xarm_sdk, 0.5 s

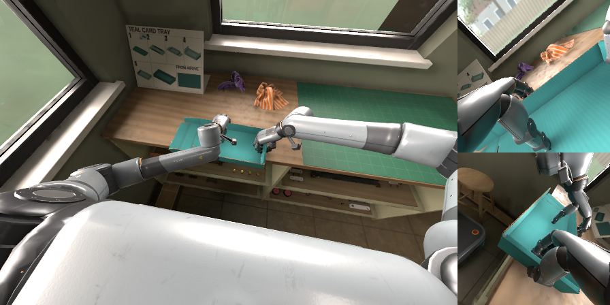R 496 -89 824, 0 -14 -99, 3 99 -14, 8, tips 16 38 122, 25 62 123, 6 63 124, -14 62 120. L 568 111 831, 25 -1 -97, -97 4 -25, 87, tips 16 5 123, 28 -98 125, 6 -98 125, -17 -98 121. Base. Head 10 60. Camera 115 11 1424, 49 9 -87, 17 -98 0
right.set_servo_cartesian([496.1, -88.8, 823.9, -172.0, 0.1, 178.3])
right.set_gripper_position(72)
right.move_thumb(16.4, 37.9, 121.7)
right.move_index(24.9, 62.2, 123.3)
right.move_middle(5.6, 62.7, 123.6)
right.move_ring(-14.0, 62.3, 120.2)
left.set_servo_cartesian([568.4, 111.0, 831.4, -165.3, -0.3, -92.4])
left.set_gripper_position(766)
left.move_thumb(16.4, 5.0, 123.3)
left.move_index(28.3, -98.0, 124.6)
left.move_middle(5.6, -98.2, 124.7)
left.move_ring(-17.2, -98.3, 121.1)
base.move(0.0, 0.0, 0.0)
head.move(10.0, 60.1)

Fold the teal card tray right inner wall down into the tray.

right.set_servo_cartesian([496.7, -86.9, 825.3, -172.1, 0.1, 178.3])
right.set_gripper_position(2)
right.move_thumb(19.3, 61.1, 112.4)
right.move_index(23.8, 50.4, 120.2)
right.move_middle(5.6, 53.4, 121.1)
right.move_ring(-14.0, 59.3, 119.2)
left.set_servo_cartesian([568.5, 111.9, 827.3, -164.9, -0.2, -92.1])
left.set_gripper_position(763)
left.move_thumb(18.5, 4.8, 123.5)
left.move_index(28.2, -97.6, 124.8)
left.move_middle(5.6, -98.1, 124.7)
left.move_ring(-17.0, -98.5, 121.0)
head.move(9.9, 60.0)
